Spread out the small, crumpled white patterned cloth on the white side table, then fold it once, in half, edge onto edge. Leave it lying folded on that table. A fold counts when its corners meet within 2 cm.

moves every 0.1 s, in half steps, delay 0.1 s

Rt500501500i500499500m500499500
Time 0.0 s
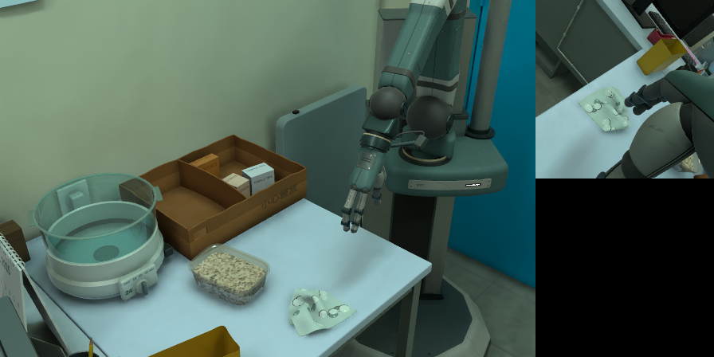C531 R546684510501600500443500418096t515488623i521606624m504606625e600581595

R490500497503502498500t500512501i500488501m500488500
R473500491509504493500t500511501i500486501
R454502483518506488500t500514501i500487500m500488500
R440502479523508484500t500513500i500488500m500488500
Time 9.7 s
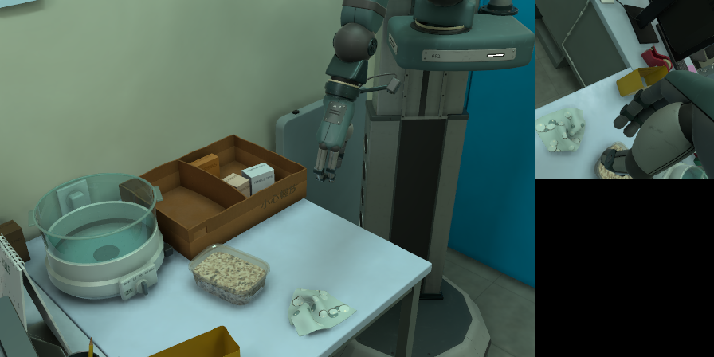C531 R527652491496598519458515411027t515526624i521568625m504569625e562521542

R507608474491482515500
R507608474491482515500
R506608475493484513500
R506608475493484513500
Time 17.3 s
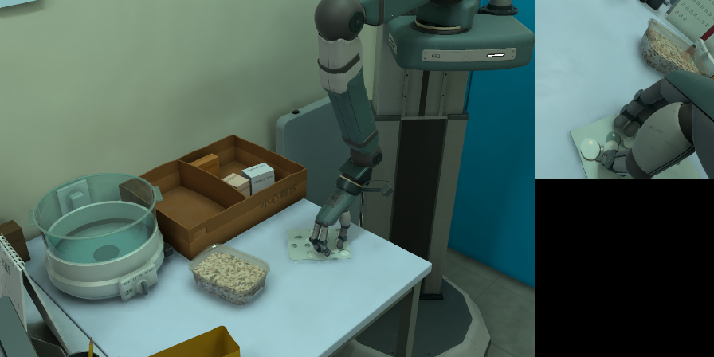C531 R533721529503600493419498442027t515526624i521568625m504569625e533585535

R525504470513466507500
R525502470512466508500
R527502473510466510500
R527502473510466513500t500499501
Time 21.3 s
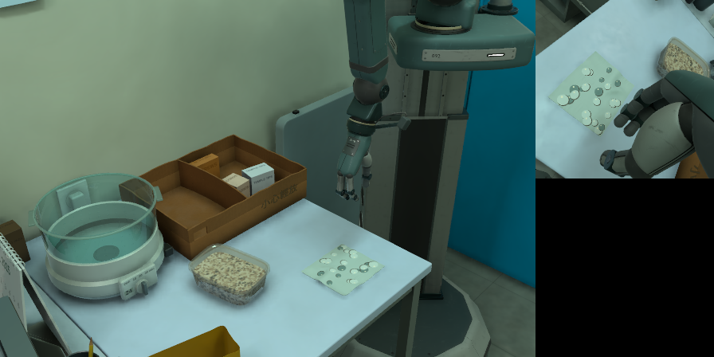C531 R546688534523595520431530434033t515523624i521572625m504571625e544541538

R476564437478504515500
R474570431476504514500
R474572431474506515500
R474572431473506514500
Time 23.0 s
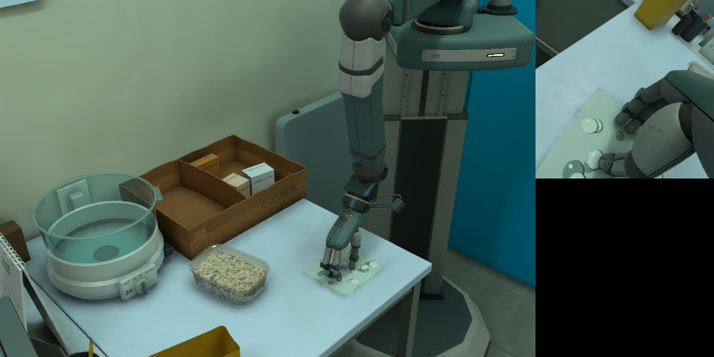C531 R537721509505600492428498430036t515521624i521572625m504572625e545583524

R536502494513468510500
R536502494513468510500m500501500
R535502495510468513500t500499501
R536502497508468514500
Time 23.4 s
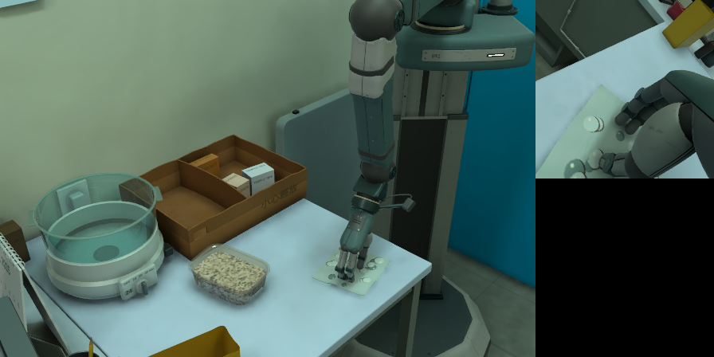C531 R545721508496600501448499415036t515522624i521572625m504573625e549582521

R537502499507468515500
R537502499505468516500m500499500
R537502499504468518500t502498500
R538502500502470516500
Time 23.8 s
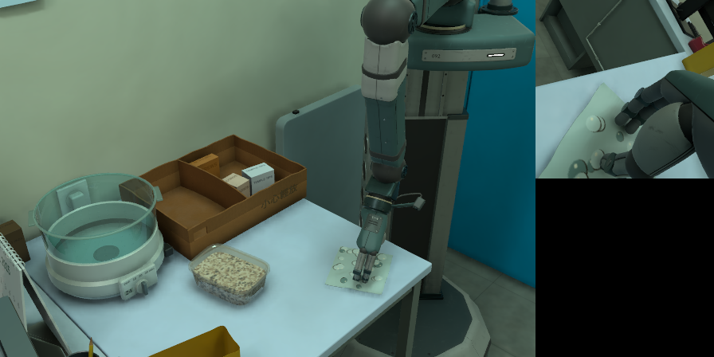C531 R550721508486599503466498406035t513522625i521572625m504573625e555583517

R538502500502470516500
R537502501501470517500t503498500
R537502501502468519500
R538504503501470520500
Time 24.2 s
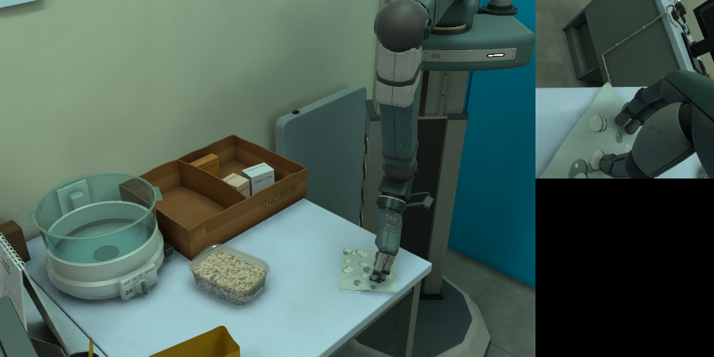C531 R557721508473596500487497401036t514521624i521572625m504572625e561586514

R537504504499470518500
R537504504498470520500
R535504505498470520500t503500500
R535504505495472519500
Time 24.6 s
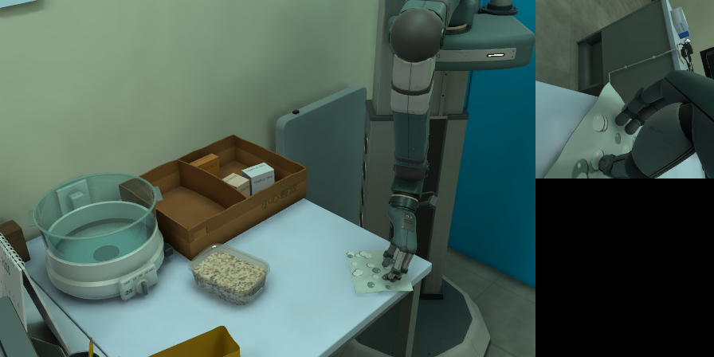C531 R564721508459591491512495401037t514520624i521572625m504572625e567590512

R529504505495476517500t503500501
R524500504496482514500
R514478504498490507500
R506458501500496503500t503501500
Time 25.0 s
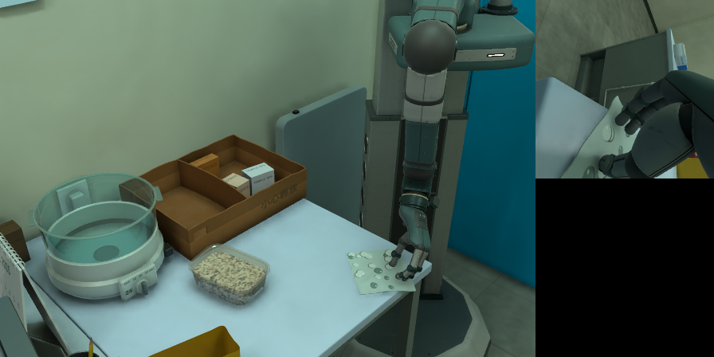C531 R568721509453586483525494403037t516520625i521572625m504572625e572593511

R502464499t500501499
Rt498501499
R501498502
hold
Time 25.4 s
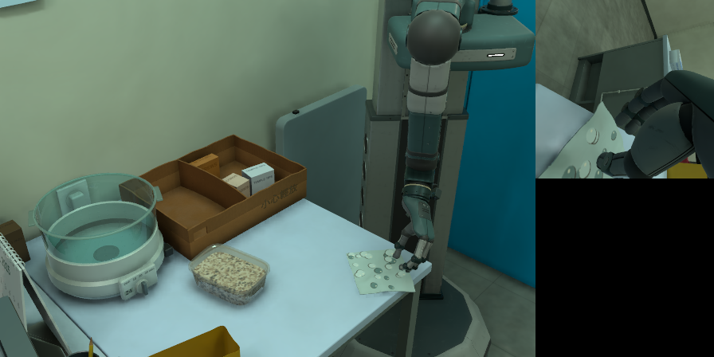C531 R569715509452586482525494403036t516521624i521572625m504572625e572589510

R498494501502502499500
R498472507504508492500t500506499i500496499m500498499
R498448514506514485500t500503500i500497500m500497500
R497446522509520480500t500507499i500495499m500497499
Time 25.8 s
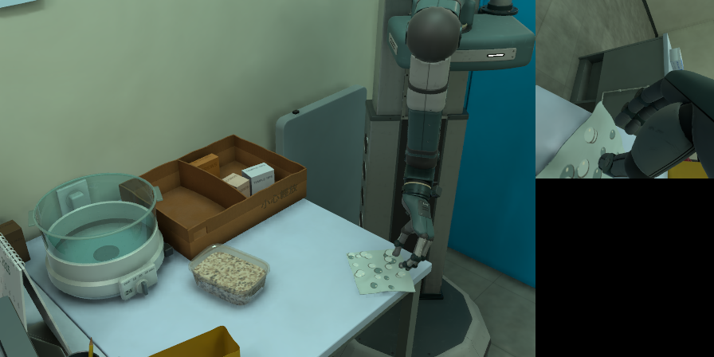C531 R569711510455588486522495403032t515524624i521570625m504571625e571582510

R495456527513524477500t500500501i500499501m500499501
R495466527513524477500t500505500i500497500m500498500
R497468525513526477500t500498500i500501500m500501500
R495468527513526477500t500498500i500501500m500501500
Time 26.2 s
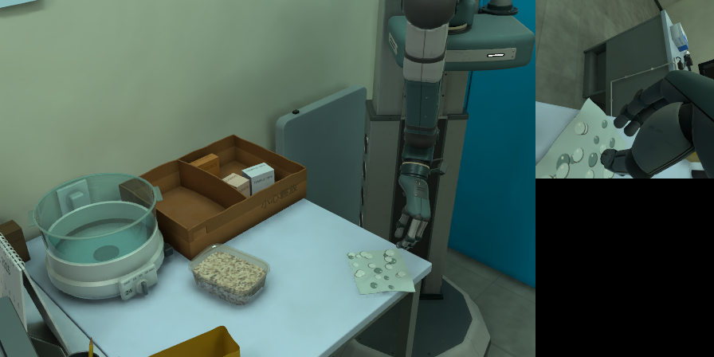C531 R569703516468595500505501400025t515528624i521567625m504569625e568568512

R495468527514526479500m500501500
R494468525512528480500
R494468525512528480500
R495470527512528480500
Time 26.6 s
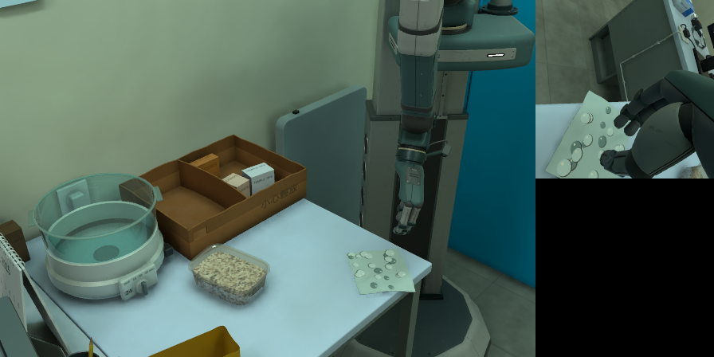C531 R569696522485598513486511402029t515525624i521569625m504570625e565556517

R495470527514528482500
R494470525512530483500
R494470525512530483500
R494472525512530483500
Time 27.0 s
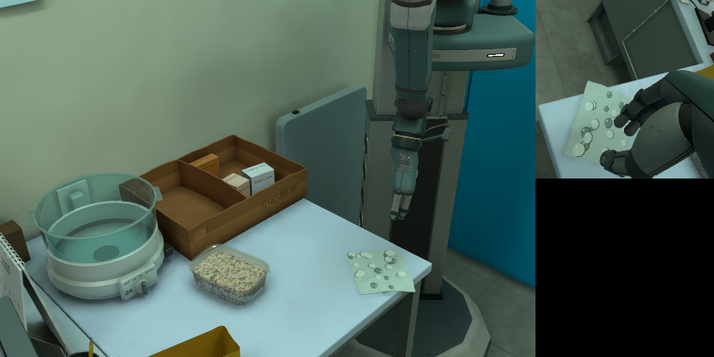C531 R568689528504597524466524409029t515525624i521569625m504570625e562546522

R495474522512528486500
R496478518508522488500
R498484514507516492500
R497492510
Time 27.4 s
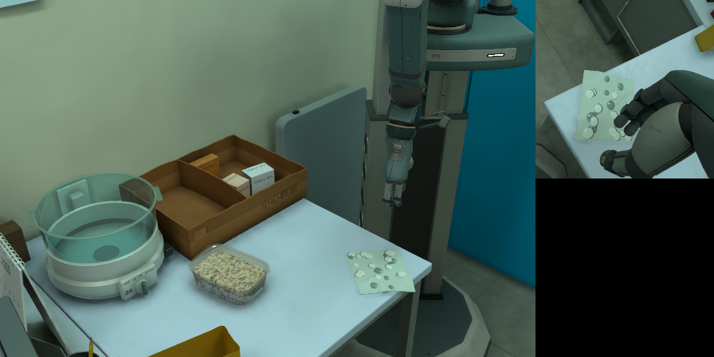C531 R568684532516594529454533418029t515525624i521569625m504570625e561539527

R497498502502504499500
hold
hold
R500508490497492505500t500496500i500503500m500503500
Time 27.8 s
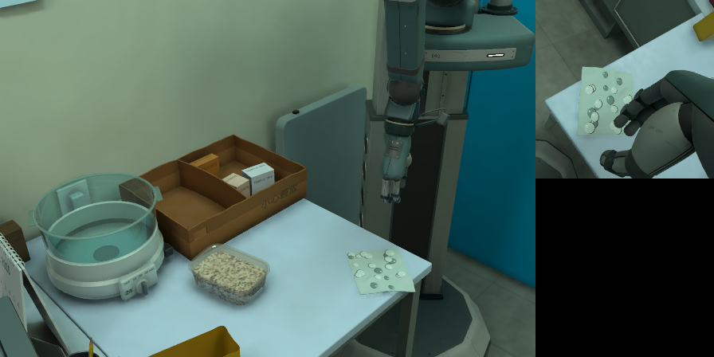C531 R568684532518594529452534419029t515525624i521569625m504570625e561538527

R497516480492486509500
R495522468489480512500
R496528462487476516500
R496530460484474518500
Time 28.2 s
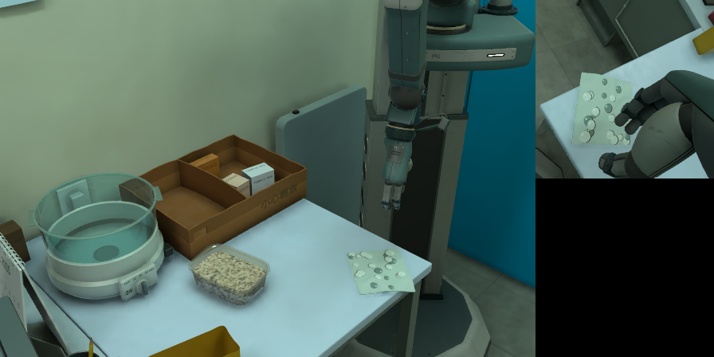C531 R567688527508596525460526412036t515521624i521572625m504573625e562544523

R495532458482474519500
R494532457482474519500
R494534457483476521500
R494534457483476521500
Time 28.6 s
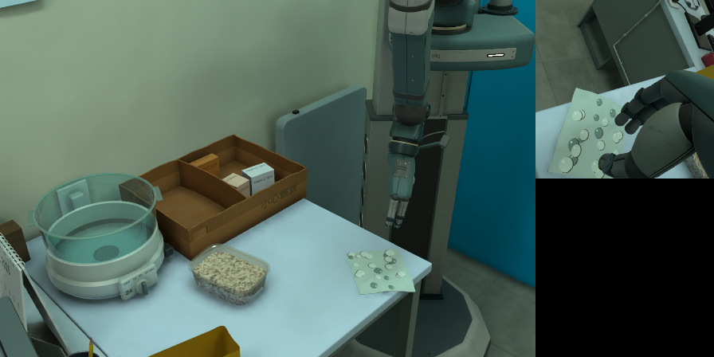C531 R565694518491599513475511404036t515521624i521572625m504573625e563555517

R494534457482476522500
R494534457482478522500
R494536457483478524500
R494536457483478524500
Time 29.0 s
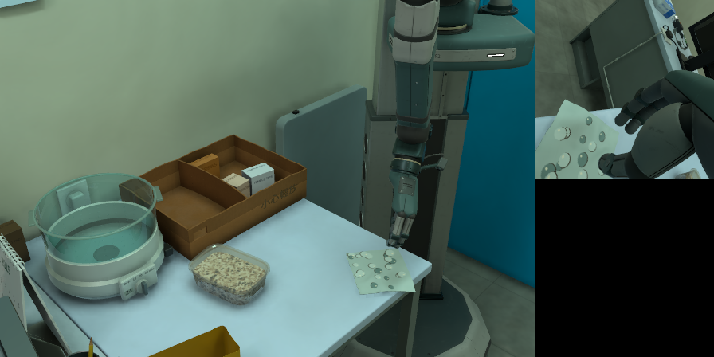C531 R563702508475597498490496401036t515521624i521572625m504573625e565568513

R494536457483480524500
R494536457483482524500
R495540458483482524500
R497546467486486521500
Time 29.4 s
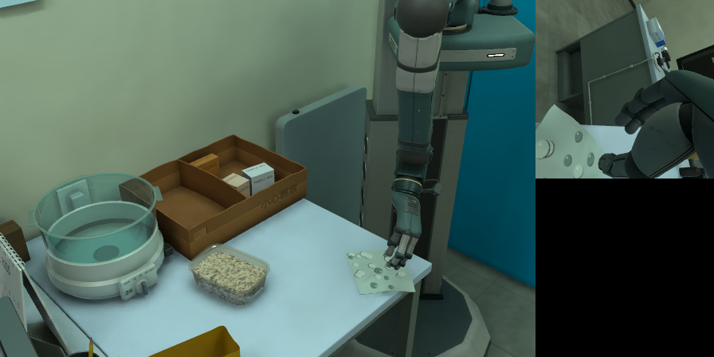C531 R561709499460590482507484402036t515521624i521572625m504573625e567582511

R497550480490492513500
R498548491495496507500
R500540497
R502524499
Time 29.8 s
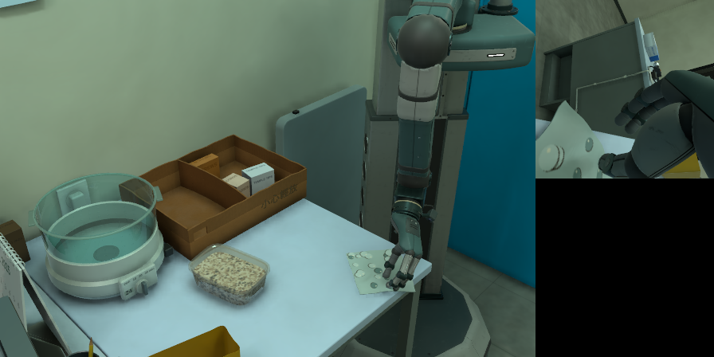C531 R560720495453585475514479403036t515521624i521572625m504573625e568594512

hold
hold
Rt502499501
R502502499
R507502499500496503500t503498501
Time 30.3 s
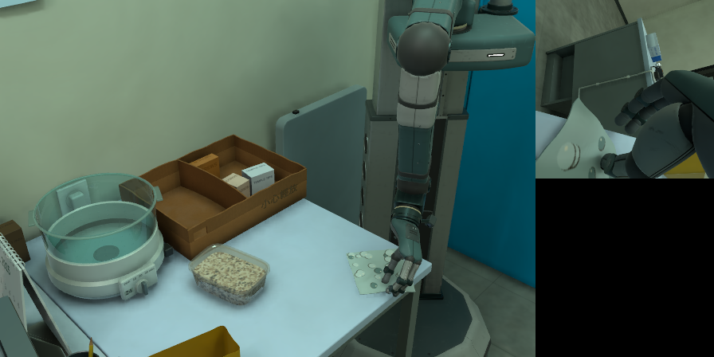C531 R560720495454585475514479403035t514522624i521572625m504573625e569595512

R513504497498492507500
R520504497497488510500
R524504499496486511500t505499501
R526504497494486512500
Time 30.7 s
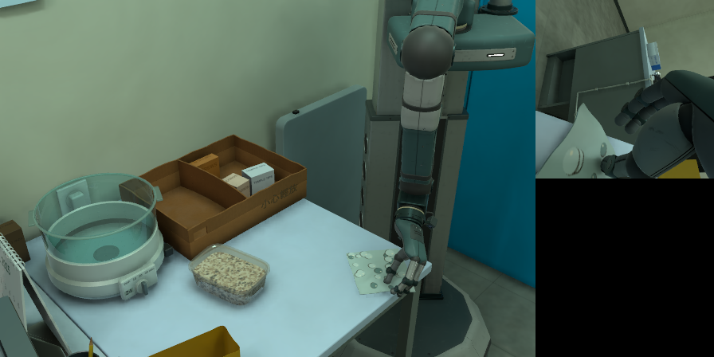C531 R563721494450581470523479405036t512521624i521572625m504573625e572597511

R524504499496486514500t506500500
R522504498494488512500t507500500
R519502498495490509500t508500500
R513502500
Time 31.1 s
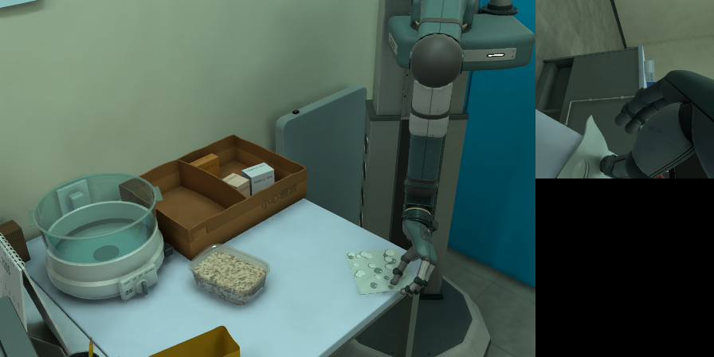C531 R567721493446575462533478408036t513521624i521572625m504573625e575601511

R506502498501498502500t508500500
R502500496515500496500
R501498494528500490500t508501500
R501500494536500487500
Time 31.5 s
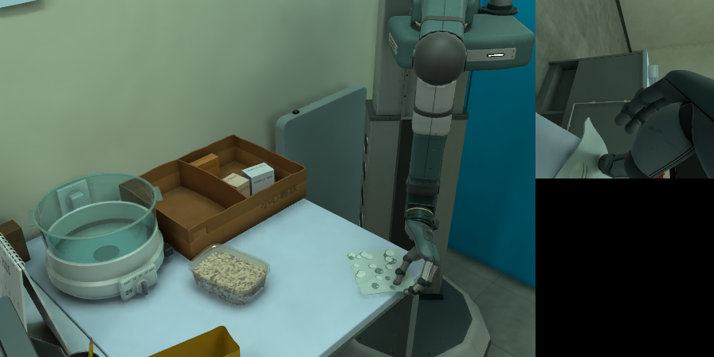C531 R568720493447579469534486407036t517521624i521572625m504573625e576596510

R499504493537500489500
R499506493537500489500t503500500
R501508494537500489500
R501510494537502489500t501499500
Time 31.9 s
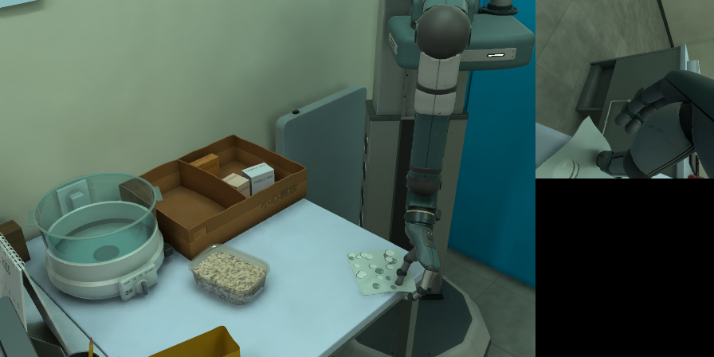C531 R568722493454588492534509406035t518522624i521572625m504573625e576584509

R500510497537502489500
R500510497537500489500t501498501
R500512497535500490500t501498501
R502510496529500492500t500498501
